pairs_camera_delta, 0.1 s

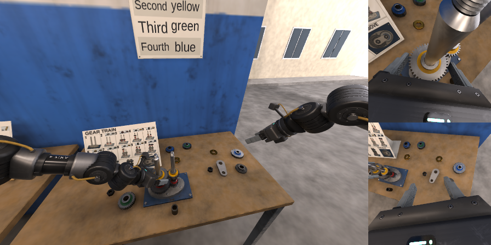R 312 69 549, -37 40 84, 82 -29 50, 70. L -131 266 617, 43 35 83, 79 31 -54, 100. Base. Head -11 30. Camera 1448, 0 -87 -50

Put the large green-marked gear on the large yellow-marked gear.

R: position x=+0 y=+0 z=-1 | L: position x=-22 y=+5 z=-25 | base forward=+0 left=+0 turn_left=+0.0
